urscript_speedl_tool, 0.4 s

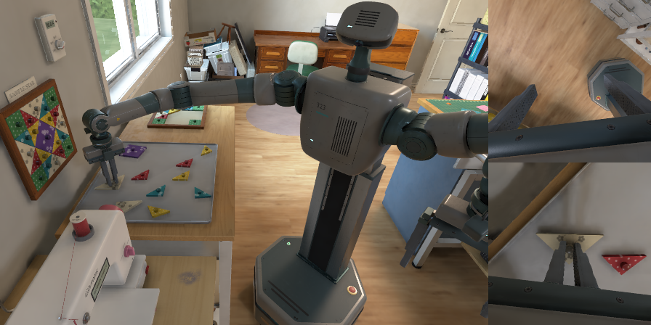R -479 727 911, 0 100 0, 74 0 67, 14. L 396 476 331, 0 100 0, -70 0 71, 128. Base. Camera 1594, 3 56 83, 100 -5 0

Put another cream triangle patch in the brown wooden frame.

speedl(in_tool([0.002, 0.002, -0.063, 0.00, 0.00, 0.00]), a=5) # right
rq_move(240) # right
speedl(in_tool([0.000, 0.000, 0.000, 0.00, 0.00, 0.00]), a=5) # left
rq_move(0) # left
set_base([0.000, 0.000, 0.000])
